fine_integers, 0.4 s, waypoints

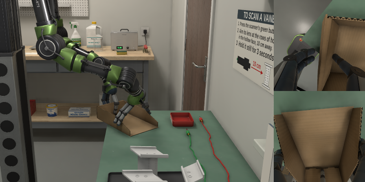R 482 -210 856, -10 17 -98, -84 -54 -1, 126, tips 0 -96 131, 12 96 133, -12 97 132. L 378 -47 852, 0 -1 -100, 52 -85 1, 45, tips 0 43 146, 12 -19 147, -12 -19 147. Base. Camera 345 -1570 1397, 11 95 -28, 99 -11 0
48165,-21035,85615,-26601,14437,2611,12610,0,-9640,13126,1152,9554,13275,-1151,9732,13182,37765,-4687,85210,30166,8536,-43,4502,0,4276,14568,1152,-1934,14665,-1151,-1938,14669,0,0,0

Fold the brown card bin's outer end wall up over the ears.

48118,-21076,85417,-26654,14456,2671,12610,0,-9554,13173,1151,9433,13405,-1152,9550,13323,37771,-4592,85146,30176,8548,-50,3784,0,4322,14601,1151,-1146,14668,-1152,-1150,14671,-15,-2,-3
